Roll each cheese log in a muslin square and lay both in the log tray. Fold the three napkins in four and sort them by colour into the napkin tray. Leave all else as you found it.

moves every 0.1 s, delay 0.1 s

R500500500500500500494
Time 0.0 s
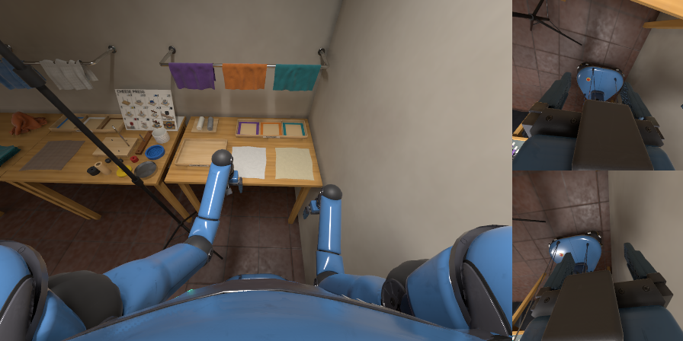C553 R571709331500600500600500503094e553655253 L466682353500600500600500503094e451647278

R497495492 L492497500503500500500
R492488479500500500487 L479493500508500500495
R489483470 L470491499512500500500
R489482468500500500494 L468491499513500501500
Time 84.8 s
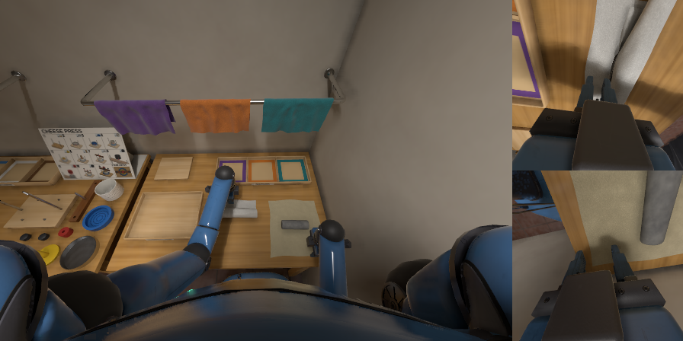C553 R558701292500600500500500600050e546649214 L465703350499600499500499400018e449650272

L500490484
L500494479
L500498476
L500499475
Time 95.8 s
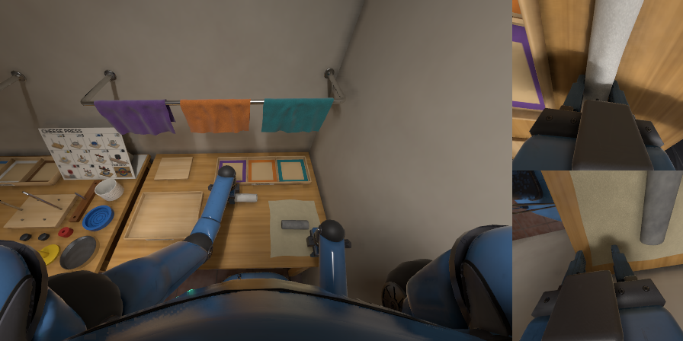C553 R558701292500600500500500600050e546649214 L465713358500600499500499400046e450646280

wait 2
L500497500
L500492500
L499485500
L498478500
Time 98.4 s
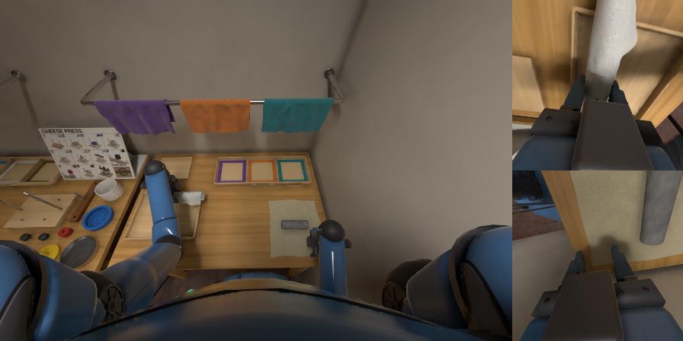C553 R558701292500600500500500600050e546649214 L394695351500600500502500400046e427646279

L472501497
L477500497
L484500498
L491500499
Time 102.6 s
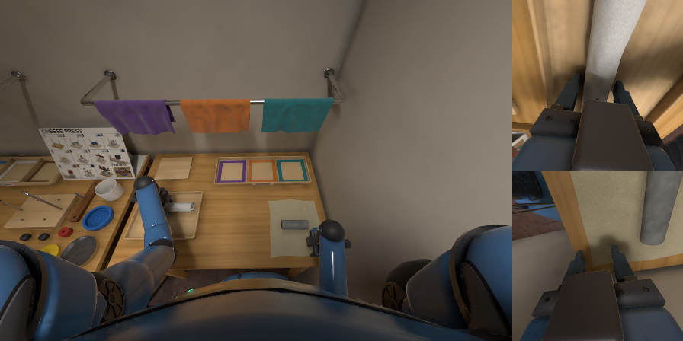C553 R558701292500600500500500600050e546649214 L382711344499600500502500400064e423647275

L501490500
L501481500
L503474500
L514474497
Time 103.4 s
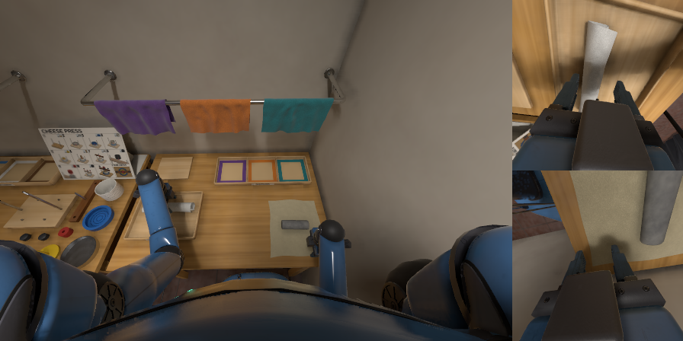C553 R558701292500600500500500600050e546649214 L396697341499600499502499400067e429649271

L547497488500500499494
L546498488
L546500488
L545501488500500499497
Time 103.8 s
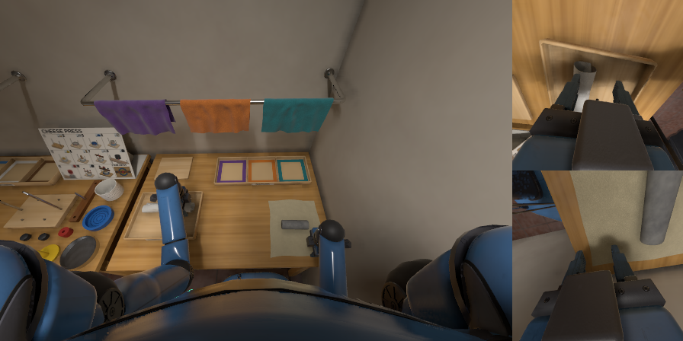C553 R558701292500600500500500600050e546649214 L418696335499600499502499400061e439653260

L544501487
L544500486
L545500485
L545501485
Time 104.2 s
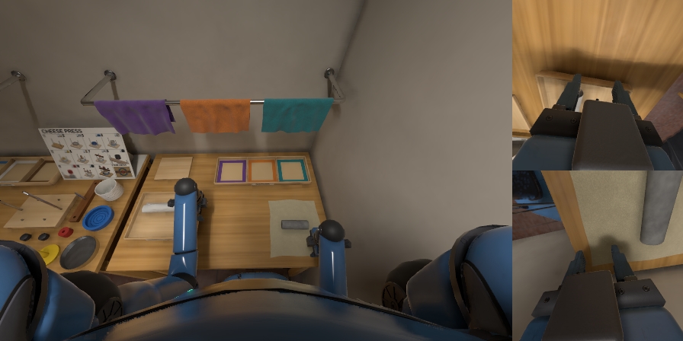C553 R558701292500600500500500600050e546649214 L438696329499600500502500400060e443655251

L544501484500501500497
L544501484500501500507
L544502484499500499500
L544502484
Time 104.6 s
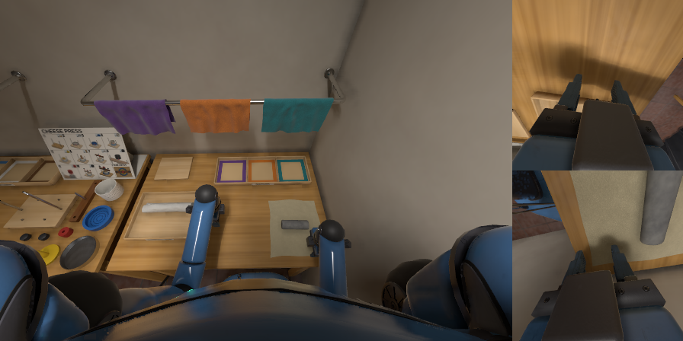C553 R558701292500600500500500600050e546649214 L457696322499600499501500400057e444655246

L544502484
L545502484
L545502484500500499497
L545503483
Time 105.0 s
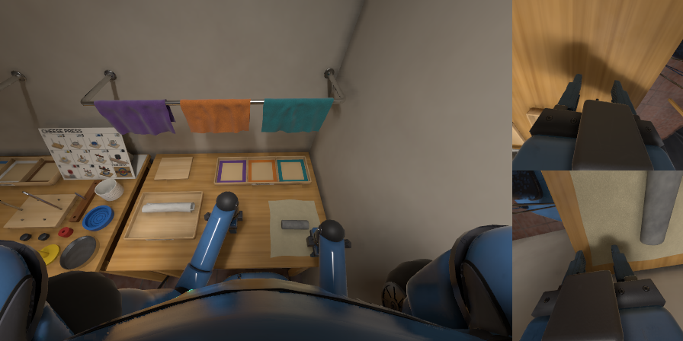C553 R558701292500600500500500600050e546649214 L477697315499600499501499400057e444655244

L545503484500501499506
L545503484
L545503484
R501503502 L543506484
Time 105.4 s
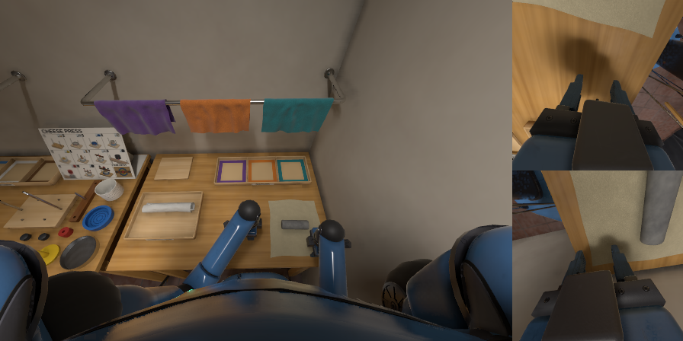C553 R558701292500600500500500600050e546649214 L496699307499600500500500400053e447655247

R501507503 L542508485
R501512505 L541515484
R502514506 L539520485500500499497
R502515507 L532521487500500499507
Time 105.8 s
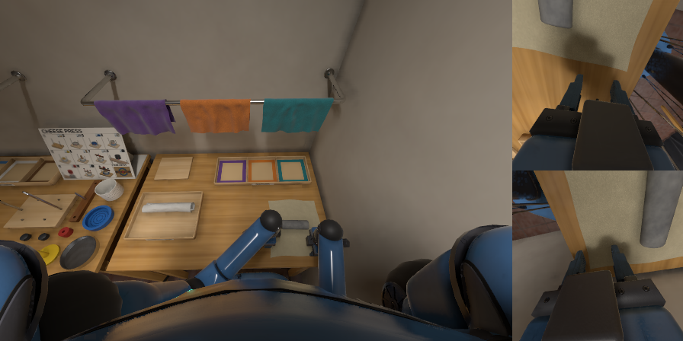C553 R559706294500600500500500600050e546650216 L514705300499600500500500400053e452654250

R502514507 L525518490
R502512505 L517513494
R501510504 L511508497
R500509502 L505507498
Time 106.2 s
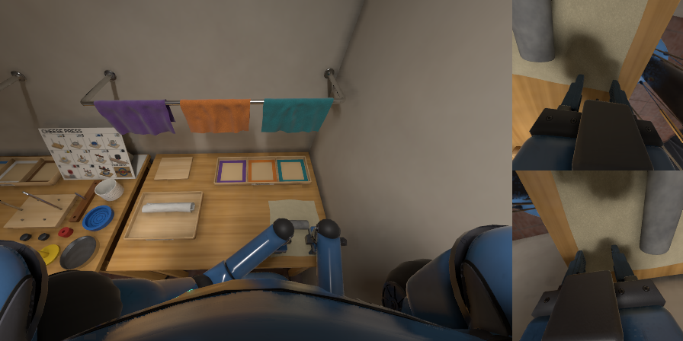C553 R559712297500600500500500600050e546651218 L522711297500600500500500400050e456654251

R500508500 L502508499
R500507499 L500508500
R500506500 L500507500
hold
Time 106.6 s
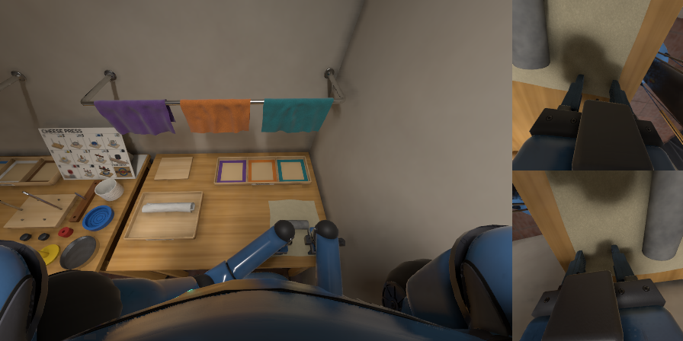C553 R560715297500600500500500600050e546651218 L522714297500600500500500400050e456654252

R500502500 L500501500
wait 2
R500502501500500500491 L500500502500500501493
R500502502500500500490 L500500503
R500502503500500500490 L500500504500500500500
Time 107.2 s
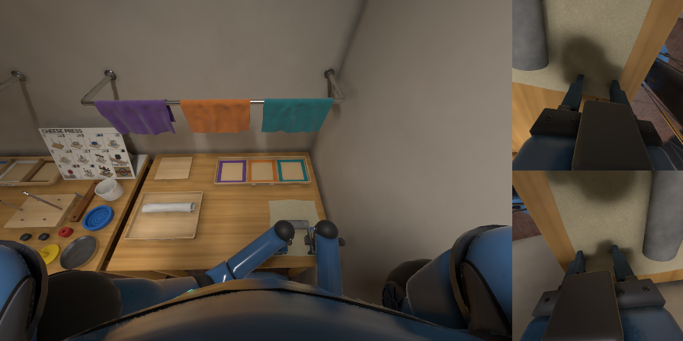C553 R560715297500600500500500600050e546651219 L522715297499600500500500400050e457653252

R500502504 L500500504500500500504
R500502505500499500490 L500501505500500500504
R500502505501499500490 L500501505500500500504
R500502504500500500490 L500500505
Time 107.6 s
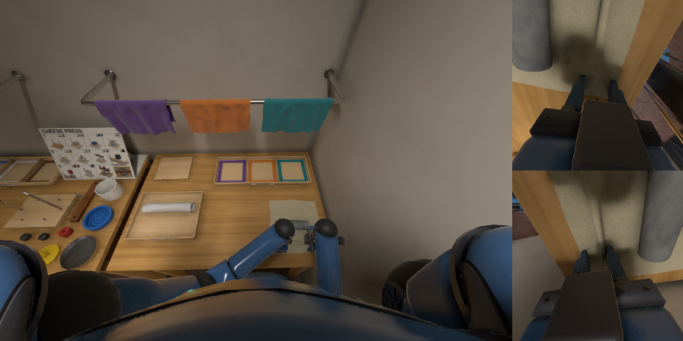C553 R560715299500600500500500600031e547652220 L523715299500600499500499400043e458653253

R500502505500500500490 L500500504500500500504
R500502505500500500490 L500500504500500500493
R500502505500500500490 L501500504
R500502505500500500494 L500500505
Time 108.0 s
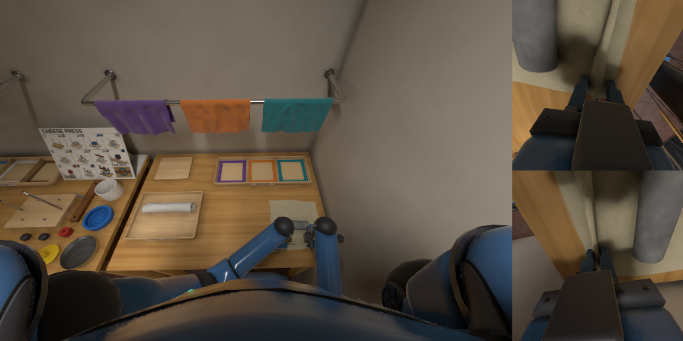C553 R560715301500600500500500600010e547652223 L522715301500600499500499400038e458653254

R500502505501500500495 L500500505
R500502504 L500500504500500500493
R500502504 L500501504
L500501503500500500493
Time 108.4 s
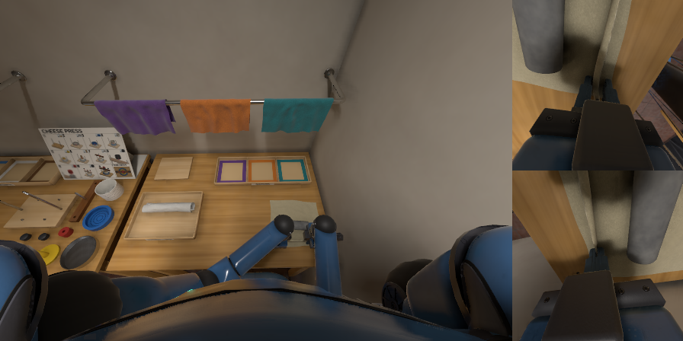C553 R560715302500600500500500600002e548652224 L522715303500600499500499400023e459653255

hold
L500500500500500500494
hold
L500501500500500500495
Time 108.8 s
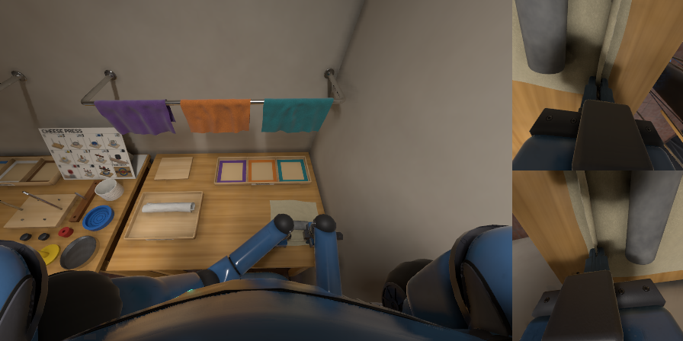C553 R560715303500600500500500600002e548653224 L522715303500600499500499400010e459653255

R501500501 L500498501500500500495
R501497502 L500495502
R500491503 L500490503
R500485504 L500486505
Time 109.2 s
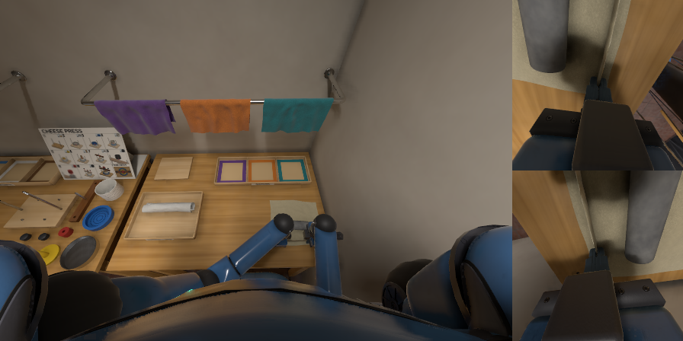C553 R560714303500600500500500600002e548653224 L522713303500600499500499400005e459653255

R500483506 L500484506500501500490
R500483508499500500500 L500484507
R500485509 L500485509499500500500
R500486511499500500500 L501486511
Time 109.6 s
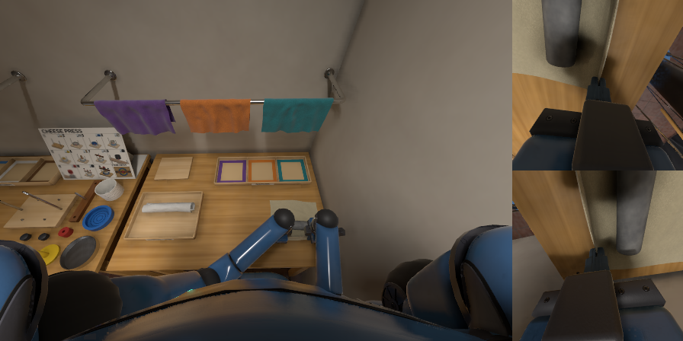C553 R560707306500600500500500600002e548653228 L522706306500600499499499400002e461652257

R500489510499500500500 L501489510
R500493507499500500500 L500492507499500501500
R500496504 L500496504
L500498502
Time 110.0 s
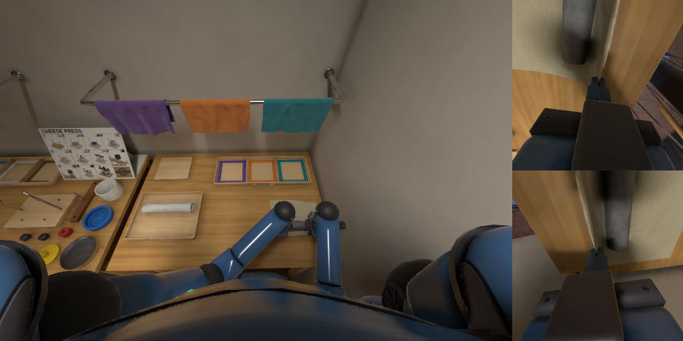C553 R560702309500600499500501600002e549654232 L523702310499600497500497400002e463651259

hold
hold
hold
R500499502 L500500501
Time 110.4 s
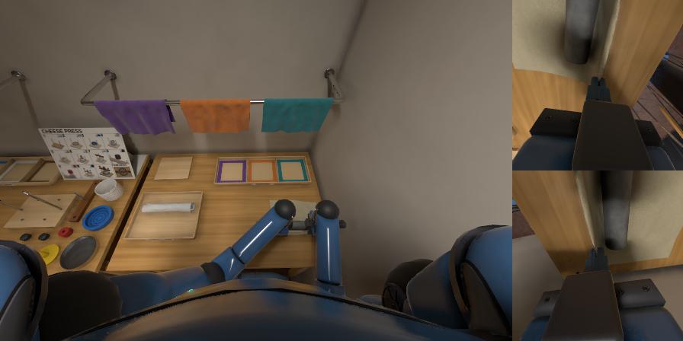C553 R560702310500600499500501600002e549654233 L523702310499600497500497400002e463651259

R500499504499500500500 L500499503
R500498506 L500498507499500500500
R500497509499500500500 L500497510498500500500
R500496512498500500500 L500496513498500500500
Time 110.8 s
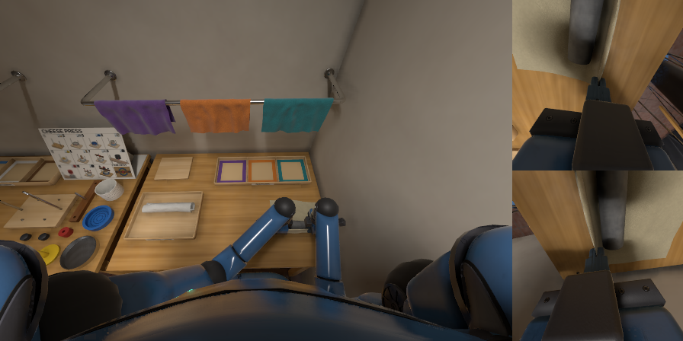C553 R560701312500600497500503600002e550655236 L523701313499600496500496400002e464651262

R500497515497500500500 L500496515498500500500
R500498516497500500500 L499498516498500500500
R500499517497500500500 L500499517497500499500
R500500517497500500500 L500500517497500499500
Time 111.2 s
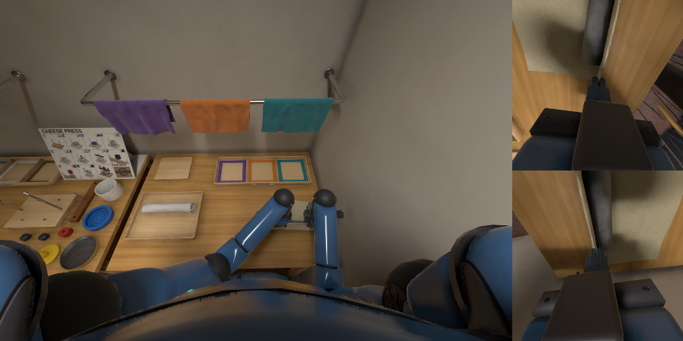C553 R560701319500600493500507600002e551655246 L522700320500600492500492400002e467648267

R500500517497500500500 L500500517497500500500
R500500516497500500500 L500500516497500500500
R500500517497500500500 L500501516497500500500
R500500517497500500500 L500501516497500500500
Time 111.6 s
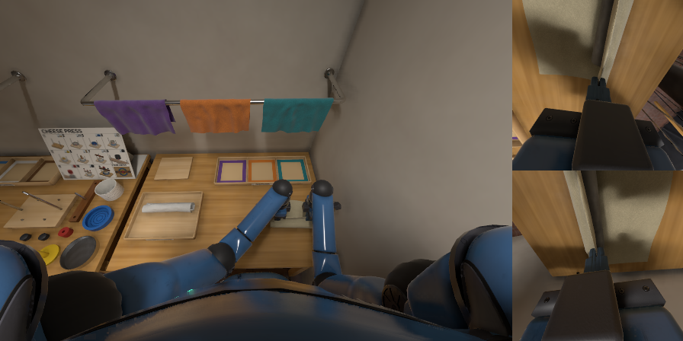C553 R560701327500599488500512599002e552654256 L522701327500599487500487401002e470645274

R500501517497500500500 L500501516497500500500
R500502516497500500500 L499502516496500500500
R500503515496500500500 L499503516496500500500
R500504515495500500500 L500504516496499500500
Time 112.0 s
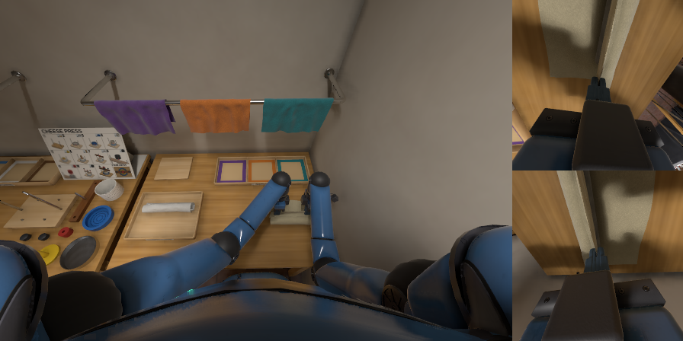C553 R560702334500598482499518598002e553653265 L522702334500598481500481402002e474640282

R500505514495500500500 L500505514495500500500
R500505512496500500500 L500506512496500500500
R500505509497500500500 L500506509497500500500
R500503505498500500500 L500504505498500500500
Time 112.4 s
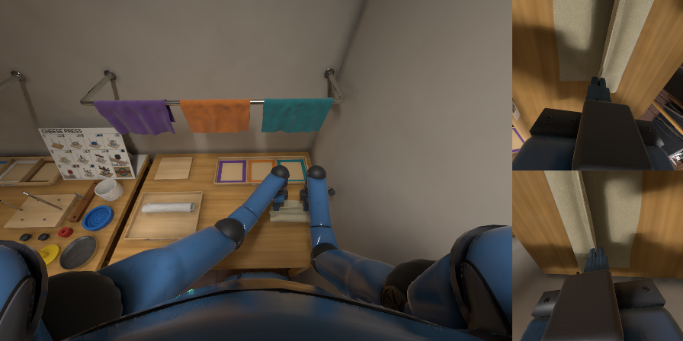C553 R560704339500597476499524597002e553650274 L522704339500597475500475403002e477634289

R500502503498500500507 L500502503498500500515
R499503504 L500503503498500500507
R499505505499500500518 L500503506498500500518
R500505507499500500500 L499504507
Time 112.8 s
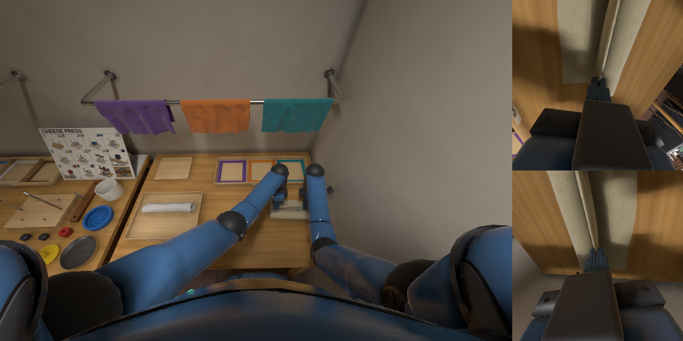C553 R559706341500596474500526596006e553649277 L522706341500596472500472404003e478631293

R501503509499500500511 L500503509500500500513
R500500508 L500500508
R500496506 L500496506
R500494505 L500494504
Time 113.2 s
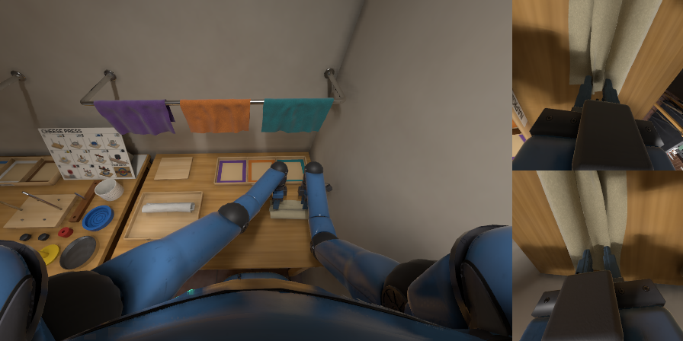C553 R560707344500596472500528596024e554648281 L522706344500596472500472404024e480627297

R500493502 L500493503
hold
hold
R500500501
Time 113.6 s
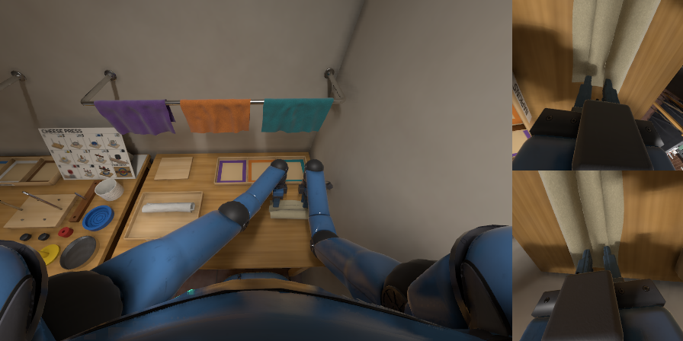C553 R560704345500596472500528596024e554647282 L522704346500596472500472404024e480626298

hold
R500498500501500500500 L500499499500500500503
R500494500503500500500 L500494500502500500500
R499489501506500500503 L499489501506500500511
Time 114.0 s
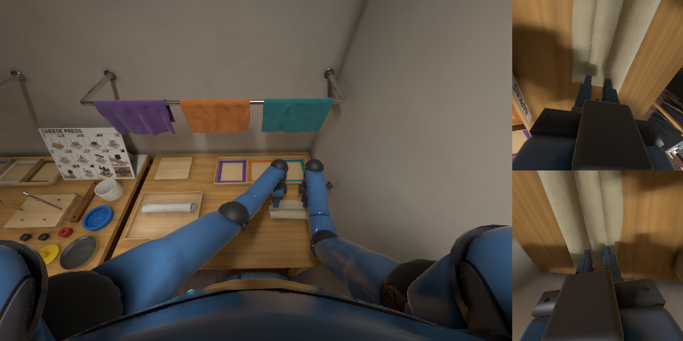C553 R560703345500597474500526597024e554648281 L522704346500596473500473404024e479627297

R499485501509500500500 L496484502510500500500
R499482499512500500497 L491482500513500500518
R496486491511500500500 L478486497513500500500
R492492483508500500493 L464492495510500500510
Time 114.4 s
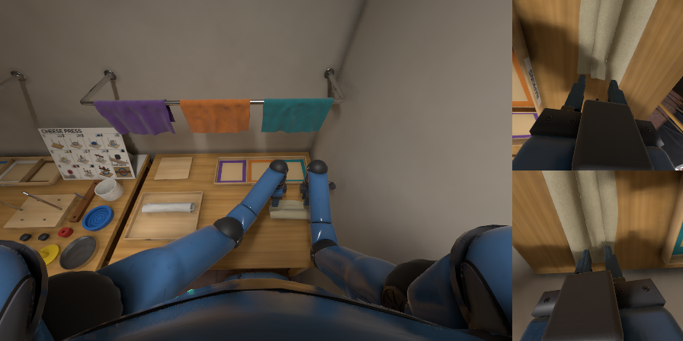C553 R559697345500599488500512599027e553650275 L519697346500599488500488401044e475635289

R487497478506500500500 L457496495508500500500
R483499474506500500500 L457499497506500500509
R479502471504500500500 L462501500
R476504470503500500500 L469502502501500501503
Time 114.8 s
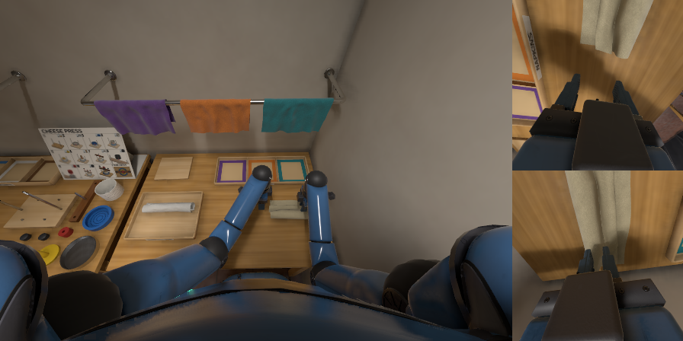C553 R552696333500600498500502600020e551654257 L500696345501600499500499400063e462647276

R481504477 L479502503
R488503486500500500503 L488502502
R494502494 L495502502
R498500498500500501500 L499501501
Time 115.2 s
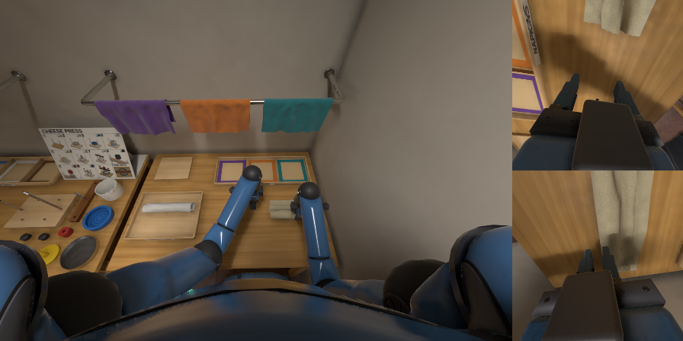C553 R545698326501600500500500600021e551655249 L493697346500600499500499400066e459648275

R500500500500500501497
R500500500
hold
hold
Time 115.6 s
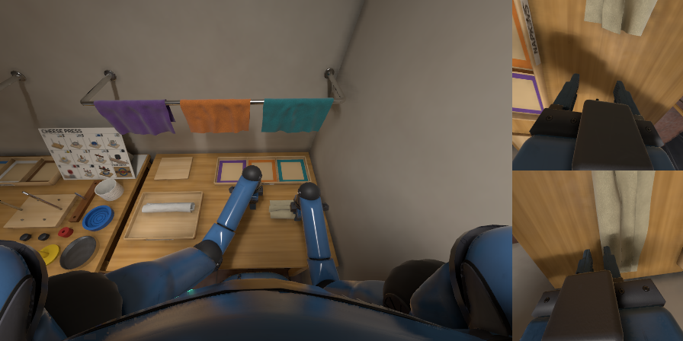C553 R545698326500600500500500600019e551655249 L493697346500600499500499400066e459648275

hold
hold
hold
R500503503
R499506507
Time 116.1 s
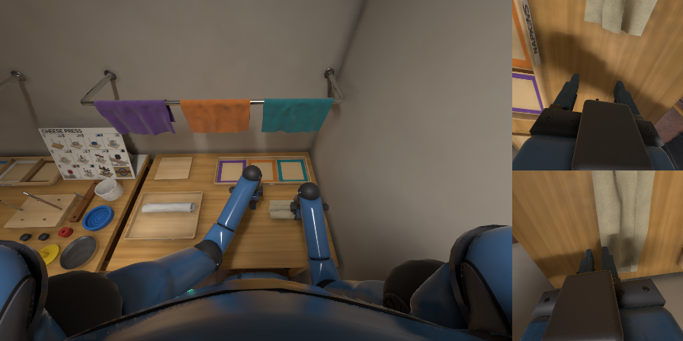C553 R545698327500600500500500600018e551655249 L494697346500600499500499400066e459648275

R499510508
R500513507
R500513504
R500510501
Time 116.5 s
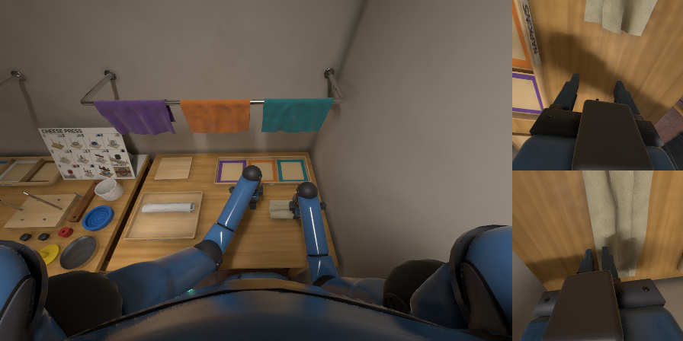C553 R545703330500600500500500600018e550655251 L494697346500600499500499400066e459648274

R500506501
R500504502
R500504505
R500505508
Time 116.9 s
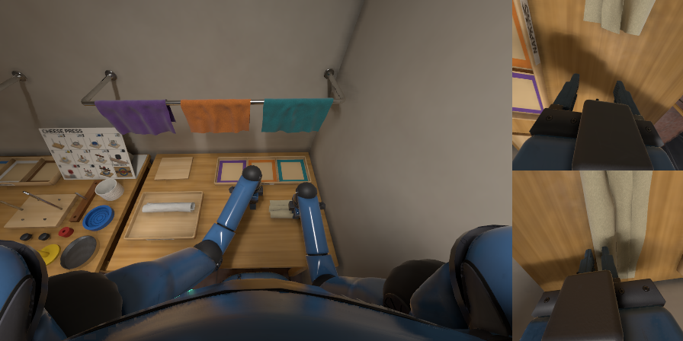C553 R545704332500600501500499600017e551655253 L494697346500600500500500400066e459648275

R499505510
R499505511
R499505512
R499505512
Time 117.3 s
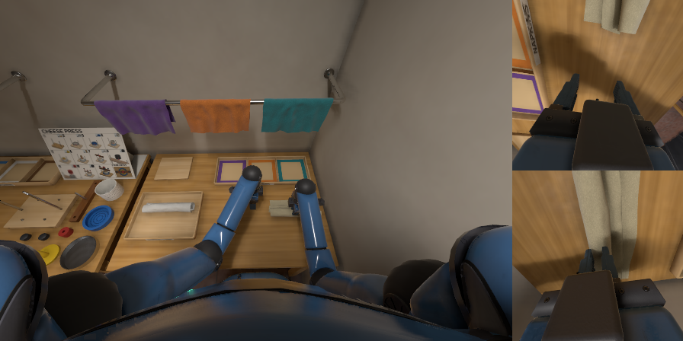C553 R545704337500600501500499600018e550654258 L493697346500600499500499400066e459648275

R499505512
R499504512
R500503512
R500504513 L500500501
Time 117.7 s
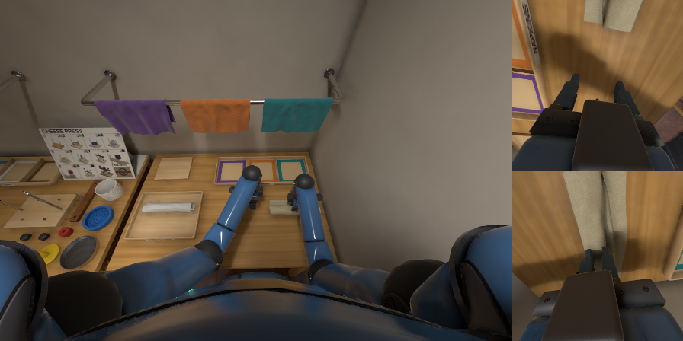C553 R545704342500600500499500600018e550653264 L494697346500600500500500400066e459648275

R500504515
R500503515
R500503514
R500503514
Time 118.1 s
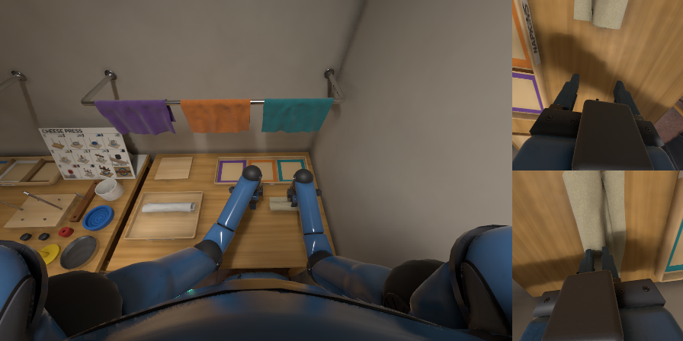C553 R545704347500600499499501600018e550652268 L494697346500600499500499400066e459648275

R500503512
R500502510
R500502507
R501502505
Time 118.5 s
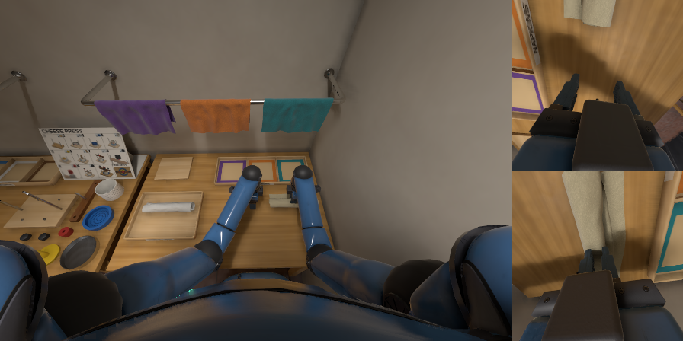C553 R545704352500600499500501600018e550651273 L494697346500600499500499400066e459648275

hold
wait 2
R500500501501500500505
R500498501502500500511
R500494500504500500500
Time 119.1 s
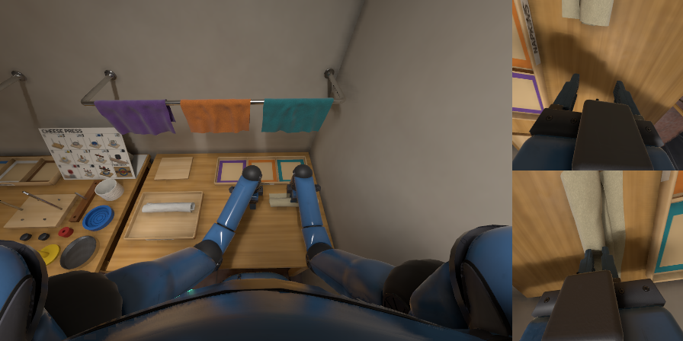C553 R545704352500600500500500600018e550651273 L494697346500600499500499400066e459648275

R500491499505500500525
R500493497509500500500
R500498496513500500515
R500501494514500500500
